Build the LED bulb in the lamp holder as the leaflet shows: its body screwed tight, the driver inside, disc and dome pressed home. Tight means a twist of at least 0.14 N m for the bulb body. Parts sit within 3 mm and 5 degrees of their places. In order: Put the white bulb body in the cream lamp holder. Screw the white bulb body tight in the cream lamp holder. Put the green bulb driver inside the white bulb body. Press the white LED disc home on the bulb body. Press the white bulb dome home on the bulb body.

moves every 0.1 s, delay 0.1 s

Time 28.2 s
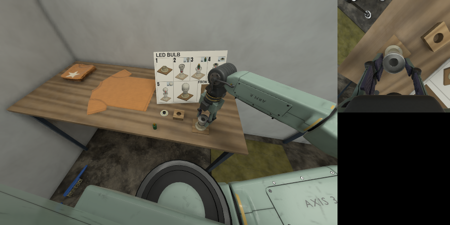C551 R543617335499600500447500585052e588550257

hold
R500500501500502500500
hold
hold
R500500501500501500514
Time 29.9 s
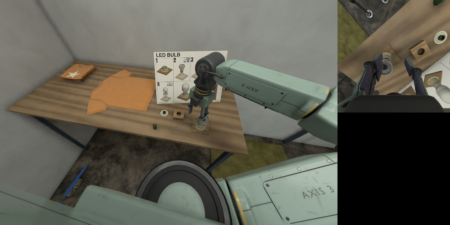C551 R527609335501600500428500569055e585546267

R454504499500480501500
R453505498500480500495e489504539
R451506498500479500500e489518547
R451505499500480501495e486520548
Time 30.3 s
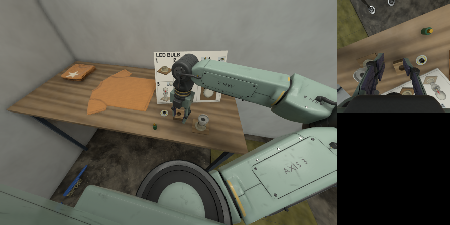C551 R507611335501600500411501546047e581548283

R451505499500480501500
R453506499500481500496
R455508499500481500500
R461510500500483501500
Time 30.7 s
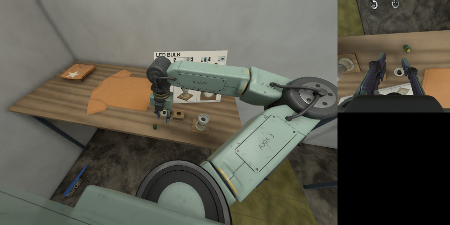C551 R488613334501600500402501520040e572550302

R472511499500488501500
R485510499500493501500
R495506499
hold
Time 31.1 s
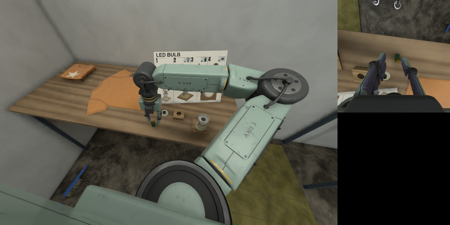C551 R480617334500600500400500507040e567552308

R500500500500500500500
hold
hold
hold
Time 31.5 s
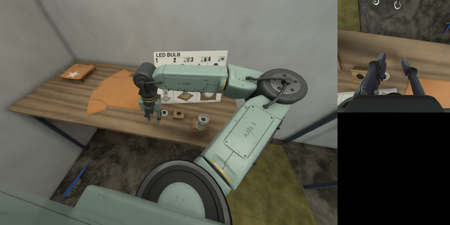C551 R480617334500600500400500507040e566552309

R497499505500496500500
R494497510500490500500
R489494517500485500500
R486493521500481500500
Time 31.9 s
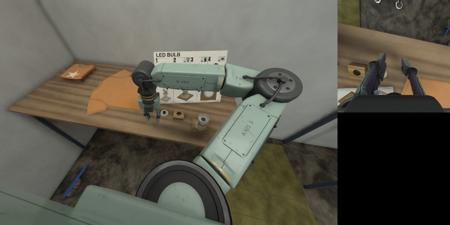C551 R478616338500600500400500495040e564552311

R484496522500480500500
R486500520500480500500
R491504513501486500500
R495506506501492500500
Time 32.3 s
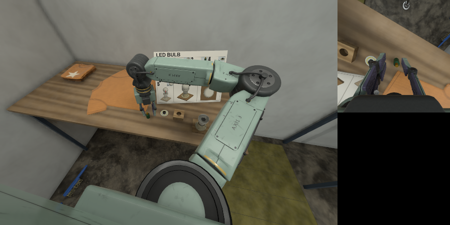C551 R472615346500600500405500469040e558554318

R498505502
hold
hold
hold
R498501504
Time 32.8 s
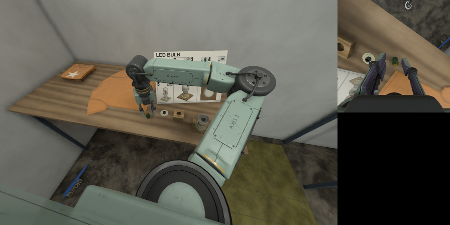C551 R472617346500600500406500467040e558555318

R496502508500499500497
R494505511
R493508512500500500489
R494511510
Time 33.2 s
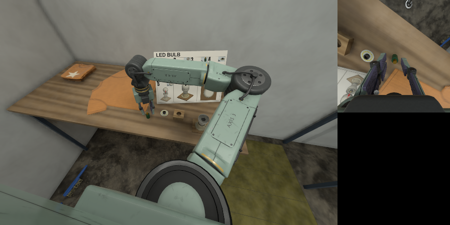C551 R470618350500600500406500466033e555556321

R496512505500500500490
R499510502
R500506501
R500503500e503506500
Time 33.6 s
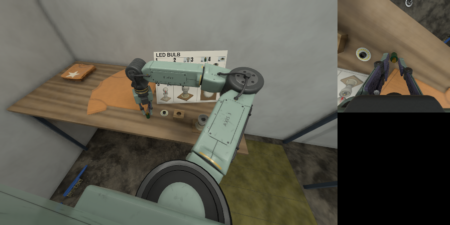C551 R469622352500600500406500466023e554558322

hold
hold
R500500500500500500483
hold
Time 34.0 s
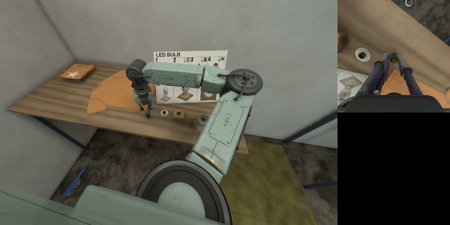C551 R469623352500600500406500466023e554559322

hold
hold
hold
hold
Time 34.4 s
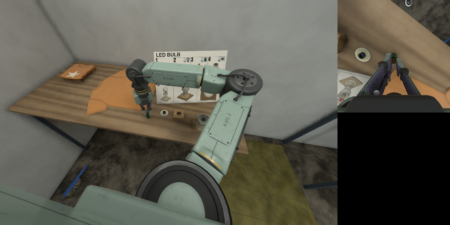C551 R469623352500600500406500466010e554560322

hold
hold
R504494500500498500500
R509487498500495500500
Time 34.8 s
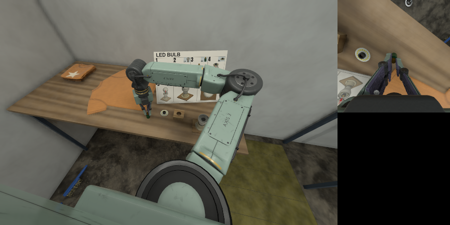C551 R469622352500600500406500465009e554559322

R521481496500490500500
R532479494500485500500
R543480493500482500500
R547483491500480500500
